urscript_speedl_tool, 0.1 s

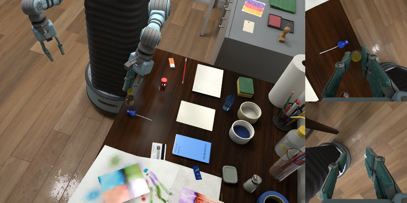R -337 912 930, 25 97 -8, -84 17 -51, 44. L 7 863 717, -23 94 -25, -74 0 67, 24. Camera 1712, 8 79 60, 99 -11 0

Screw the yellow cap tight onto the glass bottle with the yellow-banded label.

speedl(in_tool([0.000, 0.000, 0.000, 0.00, 0.00, 0.00]), a=5) # right
rq_move(162) # right
speedl(in_tool([-0.002, -0.002, 0.008, 0.00, 0.00, 0.00]), a=5) # left
rq_move(255) # left
